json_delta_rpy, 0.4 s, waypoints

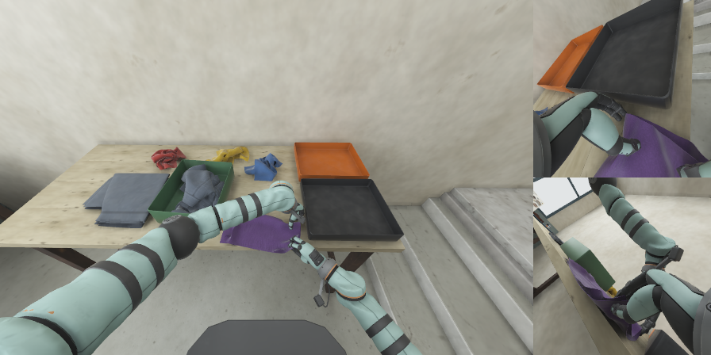R 386 -88 830, 56 51 -65, 48 43 76, 1, tips 13 32 103, 18 44 104, 3 47 104. L 479 -110 828, -25 2 -97, -76 61 21, 44, tips 12 -11 104, 18 -67 106, 4 -68 105. Base. Head 0 40. Camera 116 -1 1428, 71 0 -70, 0 -100 0

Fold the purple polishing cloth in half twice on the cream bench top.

{"right": {"position": {"x": 0.0, "y": 0.3, "z": 0.0}, "grip": 0.00, "thumb": {"thumb_x": 0.9, "thumb_y": 5.2, "thumb_z": -1.7}, "index": {"index_x": -0.7, "index_y": -2.9, "index_z": -1.5}, "middle": {"middle_x": 0.0, "middle_y": -0.6, "middle_z": -0.3}}, "left": {"position": {"x": -0.4, "y": 0.1, "z": -6.0}, "thumb": {"thumb_x": 0.1, "thumb_y": 0.3, "thumb_z": 0.0}, "index": {"index_x": 0.0, "index_y": -0.2, "index_z": 0.0}, "middle": {"middle_x": 0.0, "middle_y": -0.1, "middle_z": 0.0}}, "base": {"forward": -0.1, "left": 0.0, "turn_left": 0.0}}
